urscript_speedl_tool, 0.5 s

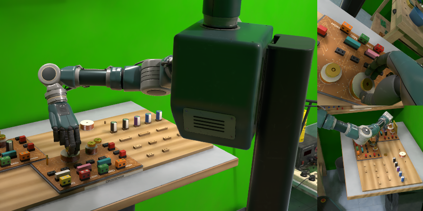R -240 646 1291, 0 100 0, 50 0 -87, 33, tips 15 23 125, 24 71 125, 6 70 125, -10 40 66, -22 39 59. Base. Camera 705, 2 36 93, 100 -4 0

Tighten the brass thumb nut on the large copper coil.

speedl(in_tool([0.001, 0.001, 0.000, -0.01, 0.01, 0.11]), a=5)
rq_move(200)
set_thumb([0.000, -0.002, 0.000])
set_index([0.000, -0.009, 0.000])
set_middle([0.000, -0.013, 0.000])
set_ring([0.000, 0.000, 0.000])
set_little([0.000, 0.000, 0.000])
set_base([0.000, 0.000, 0.000])
